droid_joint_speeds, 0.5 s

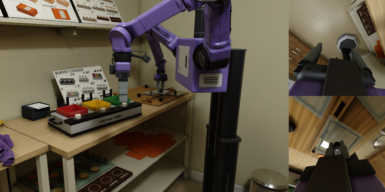R joints 134 33 -69 115 75 -43 -33, 133 -613 81, 0 -1 -100, -99 -11 0, 23. L joints 168 35 2 114 -21 -71 37, 440 339 271, 0 0 -100, 0 -100 0, 94. Torso joints 843. Base. Camera 453 1180 472, -10 -97 -24, -99 11 1

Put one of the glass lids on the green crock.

[0.00, -0.69, 0.38, 0.13, -0.15, -0.10, 0.16, 1.00, 0.00, 0.00, 0.00, 0.00, 0.00, 0.00, 0.00, 0.00, 0.000, 0.000, 0.000, 0.000]
